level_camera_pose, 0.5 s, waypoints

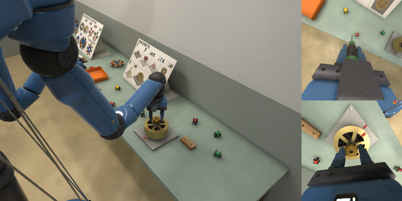R 32 731 852, 0 100 0, -100 0 -2, 43. L -333 594 1028, 34 85 40, 77 0 -64, 30. Base. Camera 836, 0 59 81, 100 -1 0
R508683463500600500400500498043 L417649507534585540577500436030 B500500500

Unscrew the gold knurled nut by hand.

R508683463500600500452500588043 L417649507534585540577500436000
